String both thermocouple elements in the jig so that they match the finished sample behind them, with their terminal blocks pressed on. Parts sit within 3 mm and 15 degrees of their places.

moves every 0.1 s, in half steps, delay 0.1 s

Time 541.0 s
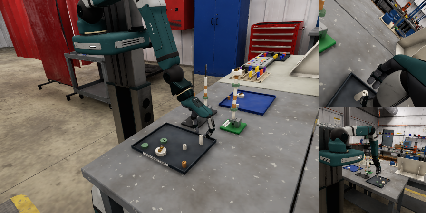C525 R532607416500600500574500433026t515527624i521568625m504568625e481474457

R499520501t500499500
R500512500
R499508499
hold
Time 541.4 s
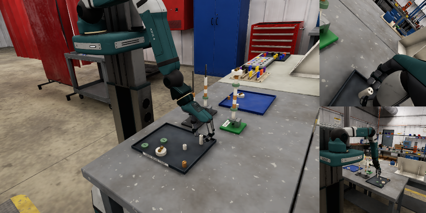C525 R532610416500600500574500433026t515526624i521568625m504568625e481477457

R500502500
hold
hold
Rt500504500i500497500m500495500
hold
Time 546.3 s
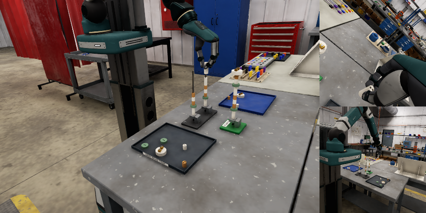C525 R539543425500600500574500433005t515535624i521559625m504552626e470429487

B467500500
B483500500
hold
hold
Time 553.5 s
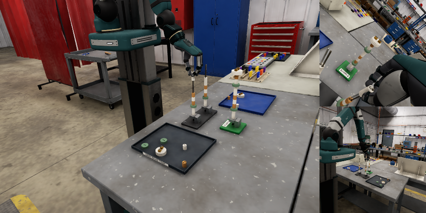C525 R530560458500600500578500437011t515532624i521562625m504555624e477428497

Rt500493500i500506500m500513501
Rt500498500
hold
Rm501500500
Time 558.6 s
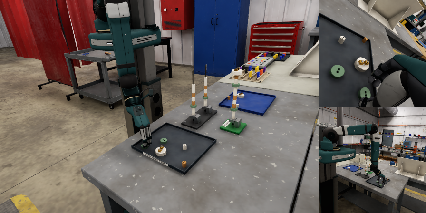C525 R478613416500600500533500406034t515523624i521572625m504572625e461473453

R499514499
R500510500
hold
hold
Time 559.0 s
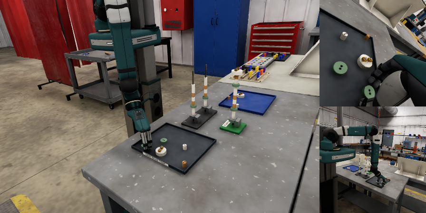C525 R478615416500600500533500406035t515522624i521571625m504571625e461475453

Rt500505500i500495500m500495500
hold
Rt500505500i500495500m500495500
Rt500505500i500495500m500495500
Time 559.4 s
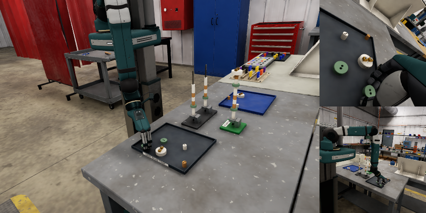C525 R478615416500600500533500406026t515526625i521567625m504567625e461475453

Rt500505500i500495500m500495500
Rt500501500i500495500m500499500
Rt500502499i500499500m500498499
R500500500t500507498i500498499m500497499
R500488500t501508498i500497499
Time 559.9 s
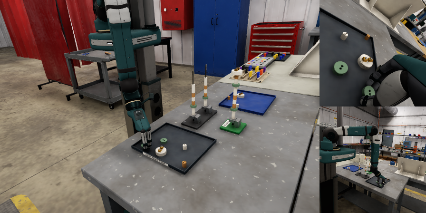C525 R478615416500600500533500406023t515526625i521563626m504565626e461475453

R500472500t500507499i500498499
R500454500t500506499
R499440501i500497499
R499432501
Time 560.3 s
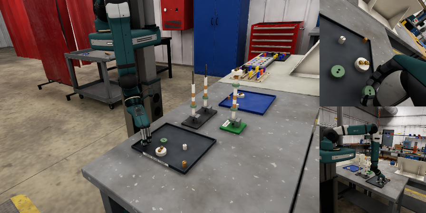C525 R478608416500600500533500406021t515527625i521563625m504565626e461466455

R500426500
R500424500
R500424500
R500426500i499497499m500496498
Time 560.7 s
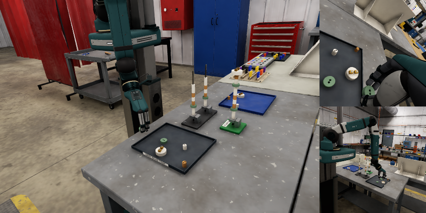C525 R478592416500600500533500406021t515527625i522563625m504565626e458451461

R500426500t500507498
R500426500t500506499
R501426499m500497499
R501426501
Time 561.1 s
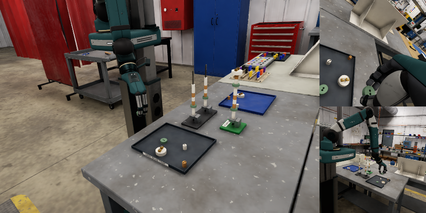C525 R478576416500600500533500406021t515527625i521563625m504564625e455438470

R501426501t500506499i500498500
R500424500
R500426500
R500434500
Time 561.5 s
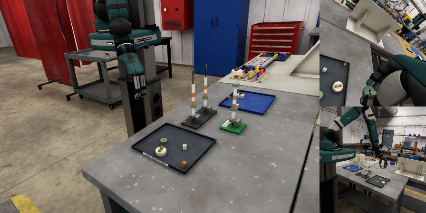C525 R478559417500600500533500406021t515527625i521563625m504565625e452427481

R501444499i500497499
R500460500
R500474500
R500488500
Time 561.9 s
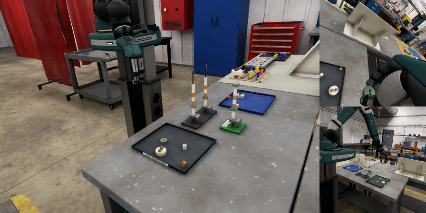C525 R478549417500600500533500406021t515527625i521563625m504565625e449422488

hold
hold
B501500500
B510500500
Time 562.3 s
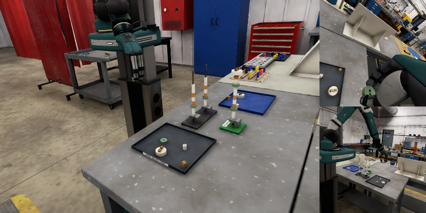C525 R478548416500600500533500406021t515527625i521563625m504565625e449421488

B525500500
R496500496 B539500499
B544500499
B541500499
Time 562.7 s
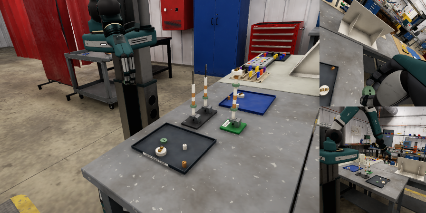C525 R469548404500600500533500405021t515527625i521563625m504565625e440421476

B529500499
B513500501
B506500507
B511500519
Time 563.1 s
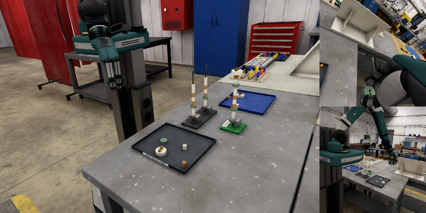C525 R465548399500600500533500406021t515527625i521563625m504565625e435421470

B520501533
R496502493 B527501544
R500502497 B533502553
R503500503500498500500 B539502562
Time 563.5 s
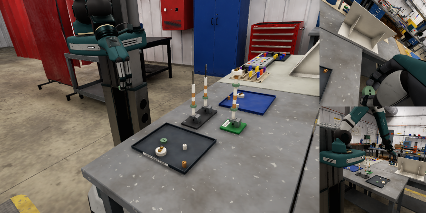C525 R475548395500600500545500411021t515527625i521563625m504565625e436421462

B544503569
B546503574
R500500497t499506498 B547503576
R503500503500500500500 B547503575
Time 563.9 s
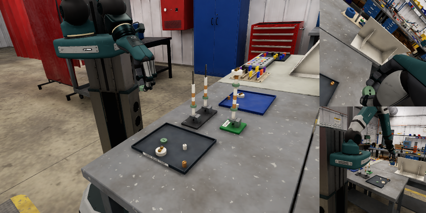C525 R492548391500600500564500423021t515527625i521563625m504565625e440421449

B547503574
B544503569
B539503563
B534502554
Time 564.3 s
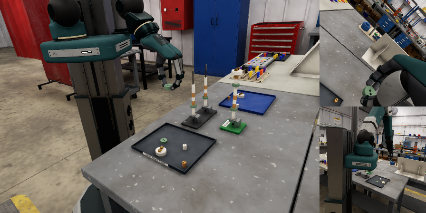C525 R509548392500600500579500438021t514527624i521562625m504565625e446421437

R501498501 B527502542
B520501531
B512501519
R499500501
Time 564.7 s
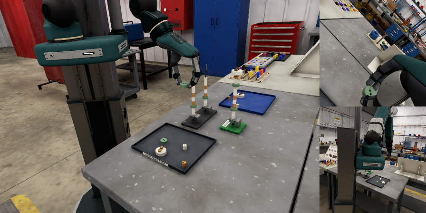C525 R517548392500600500584500446021t514527624i521562625m504565625e449421431

hold
R497498500
hold
hold
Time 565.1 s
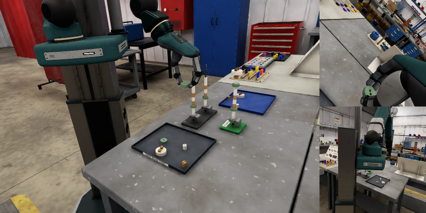C525 R517548393500600500584500446021t514527624i521562625m504565625e449421431

hold
R500500503
R504500516500496500500
R511500531500492500500
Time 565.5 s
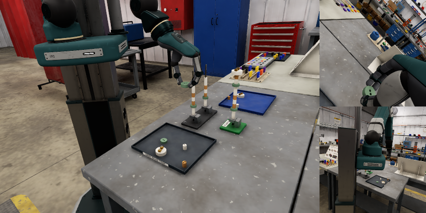C525 R517548394500600500585500447021t514527624i521562625m504565625e450421431

R518502550500488500500
R522502565500484500500
R525500577500480500500
R526500581500478500500
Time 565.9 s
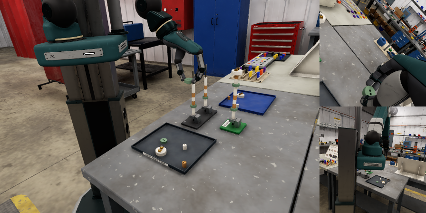C525 R521548407500600499591500458021t514527624i521562625m504565625e451421436

R528500582500478500500t501506499
R529500584500478500500t501507499i500497499
R529500587500478500500i500496499
R529500587500478500500
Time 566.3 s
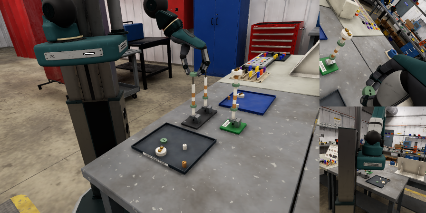C525 R527548424499600498596500473021t515528624i521562625m504565625e454421443

R529500587500478500500m501496499
R529500587500478500500
R529500587500480500500
R529502587500480500500
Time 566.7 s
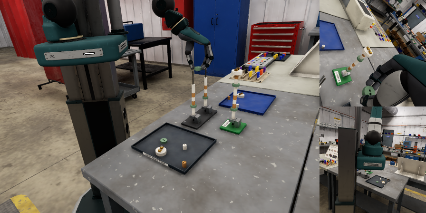C525 R534548441499600498599500489021t515527624i521562625m505564626e457422449

R529502587500480500500
R529502587500480500500
R529500587501480499500
R526500586501482499500
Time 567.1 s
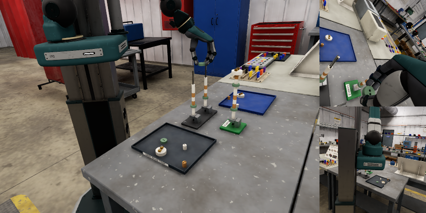C525 R540549459500600497600500504021t515527624i521562625m505564626e460424456

R526502586500482500500
R529502587500482500500
R525502577499484499500i499497499m500497499
R518504564500486497500
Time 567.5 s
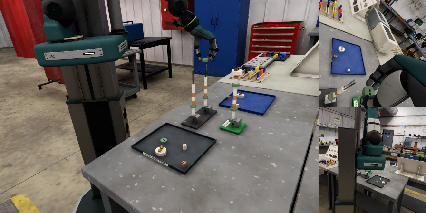C525 R546549476500600496599501517021t515527624i521562625m505564626e464427463

R508512540
R501518516500498500500t500505499i500498499
R500512506
R500504503
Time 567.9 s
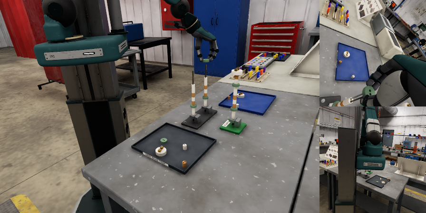C525 R547552481500600496598500521021t515527625i521562625m505564626e466429465

hold
hold
R499504499499498499500
R500506497497496500500
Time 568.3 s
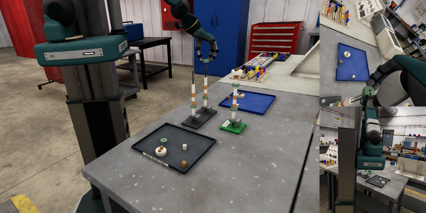C525 R547552481501600496598500521021t515527625i521562625m505564626e467430465

R501508499496496501500
R500508500497496500500
hold
hold
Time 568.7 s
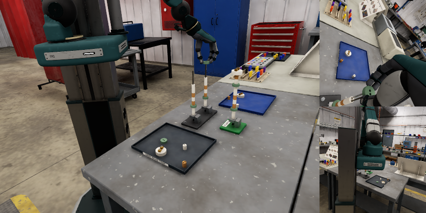C525 R547554481501600494597501524021t515527625i521562625m505564626e468430465

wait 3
R499502499
hold
R497504500
hold
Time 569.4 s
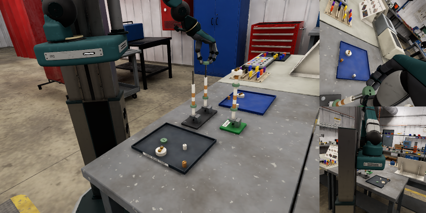C525 R547554481501600494597501524021t515527625i521562625m505564626e468431465

R500504500
R500504500
R500504500
R499504501
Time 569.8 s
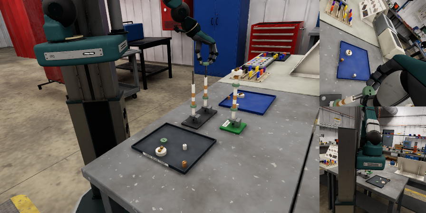C525 R547555481501600494597501524021t515527625i521562625m505564626e468431465

hold
hold
R500500500
hold
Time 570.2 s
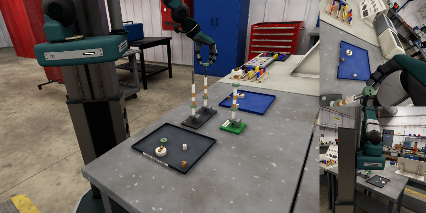C525 R547556481501600494597501524021t515527625i521562625m505564626e469431465

R499500499
hold
hold
R500500500
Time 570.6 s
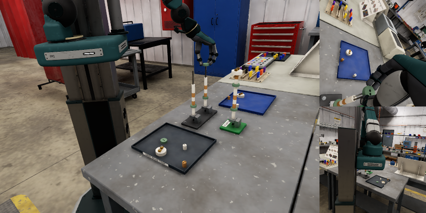C525 R547556481501600494597501524021t515527625i521562625m505565626e469431465

hold
R500504500
R500508500
R500512500
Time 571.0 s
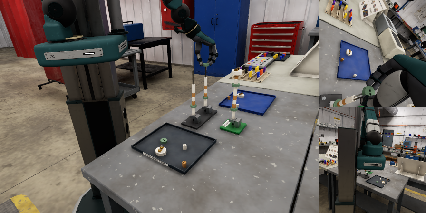C525 R547557481501600494597501524021t515527625i521562625m505565626e469432465

R500516500
R500512500
hold
hold
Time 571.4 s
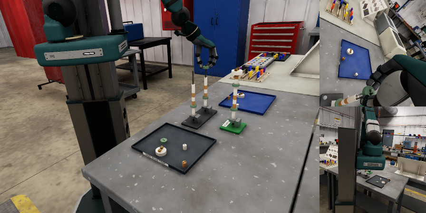C525 R547559481501600494597501524021t515527625i521562625m505565626e471433466

R499500499
hold
hold
R499500499
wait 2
Rt500504499i500499500
Rt500501500m500499500
Rt500499500i500501500m500501500
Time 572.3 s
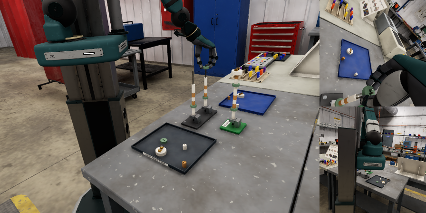C525 R547559481501600494597501524022t515527625i521563625m505565626e471433466

Rt500497500i500503500m500503500
Rt500495500i500505500m500505500
Rt500492500i500510500m500509500
Rt500495499
